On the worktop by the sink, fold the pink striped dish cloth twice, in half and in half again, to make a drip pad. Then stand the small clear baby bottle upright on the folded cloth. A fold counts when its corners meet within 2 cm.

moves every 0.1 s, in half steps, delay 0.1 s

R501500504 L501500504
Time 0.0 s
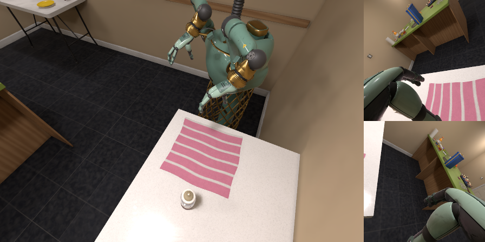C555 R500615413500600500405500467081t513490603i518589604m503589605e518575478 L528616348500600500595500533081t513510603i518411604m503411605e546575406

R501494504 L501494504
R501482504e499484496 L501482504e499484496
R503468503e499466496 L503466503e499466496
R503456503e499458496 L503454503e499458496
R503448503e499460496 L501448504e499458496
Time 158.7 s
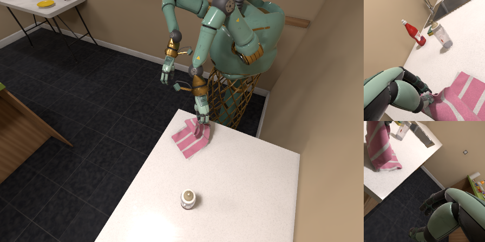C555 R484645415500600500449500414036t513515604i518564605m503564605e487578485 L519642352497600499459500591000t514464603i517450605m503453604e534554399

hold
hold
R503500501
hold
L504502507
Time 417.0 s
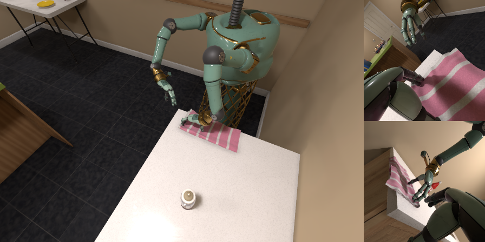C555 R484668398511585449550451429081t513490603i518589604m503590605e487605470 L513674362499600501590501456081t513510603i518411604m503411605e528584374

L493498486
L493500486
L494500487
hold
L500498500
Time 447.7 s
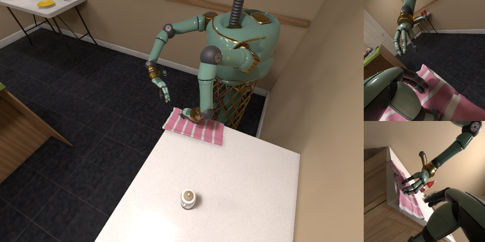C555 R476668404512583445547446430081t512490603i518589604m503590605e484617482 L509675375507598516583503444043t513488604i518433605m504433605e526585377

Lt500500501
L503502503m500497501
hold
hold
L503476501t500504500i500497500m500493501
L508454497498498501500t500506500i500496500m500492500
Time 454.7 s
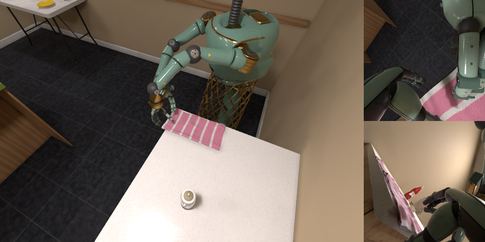C555 R486674388514565426539427443071t513498605i518581605m503581605e490632473 L479674369556576467575436481076t512505604i518416605m504417605e514599402

R509524501 L509524497e498524482
hold
hold
hold
hold
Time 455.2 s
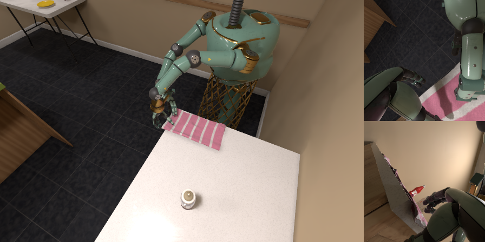C555 R487679387514566426539427443071t513498604i518581605m503581605e494637469 L479679368556576467575436481076t512505604i518416605m504417605e513603399

R506498504
L507498502
L510498503
hold
hold
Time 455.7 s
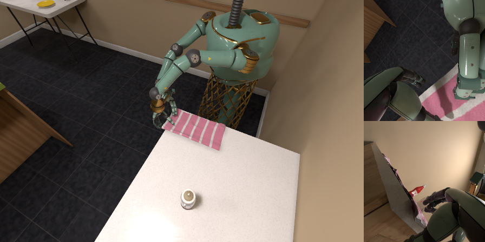C555 R487679387514566426539427443071t513498604i518581605m503581605e494637469 L480679368556576467575437481076t512505604i518416605m504417605e513602400

hold
R515496501 L514498497
R527494497 L525498492
R532492493 L530496490e502486489
R530490494 L529494492e503484484
R525486498499502498500 L523490494
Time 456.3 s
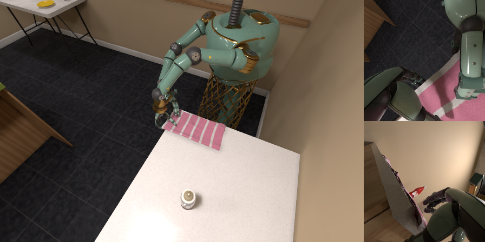C555 R490678386514566426539428443071t513498604i518581605m503581605e493636471 L483678367556576467575437481076t512505604i518416605m504417605e514599399

R516480499 L516482497
R509474501 L510476499
R506472504 L507472502e506484492
R506470504 L505472502
R506472504 L503474503
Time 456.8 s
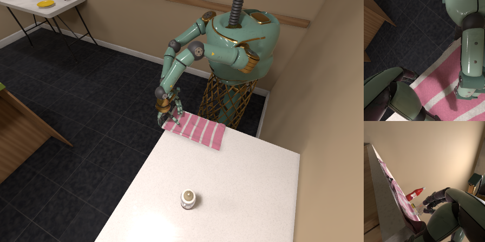C555 R494673384514565426538427443071t513498604i518581605m503581605e491633474 L487673365556576467575437481076t512505604i518416605m504417605e516592398

R503482503 L505484502
R503494503
L503498503
hold
hold
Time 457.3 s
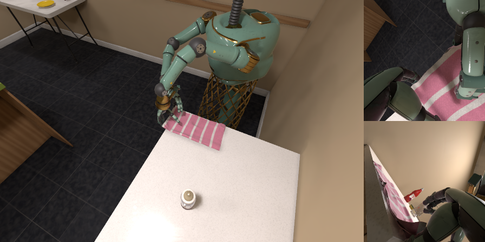C555 R494669384514565426538427443071t513498604i518581605m503581605e489631476 L487670365556576467575437481076t512505604i518416605m504417605e516590398

R499504504498498501500t500505500i500495500m500495500 L499502503502498499500t501498500i500502500m500501500
R498508507499498503500m500491500 L495506504t501493501i500504501m500502500
R497508510t500505500i500495500m500495500 L493506504t500496500i500503500m500504500
R497506510t500508500i500492500m500493500 L495506504t500491500i500509500m500509500
R499506509t500510500i500489500m500495500 L495506504t500489500i500510500m500512501
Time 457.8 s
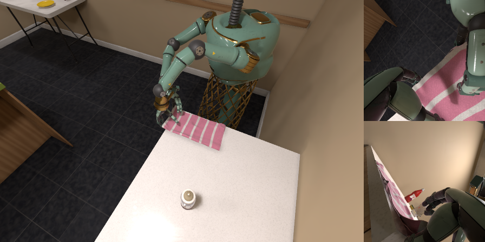C555 R493671385514565425539427444060t513502605i518576605m503574605e490632475 L485671366557576468575436481069t513501605i518419606m504419605e516592397

R501506510t500511500i500492500m500491500 L496504506t500488500i500510500m500512500
R499504511t500506500m500492500 L498504505t500489500i500511500m500512500
R499504511i500497500m500498500 L496506506t500490500i500511500m500512500
R499504511i500497500m500497500 L495506504t500490500i500512500m500511500
R499506509t500509500i500489500m500490500 L495506504t500490500
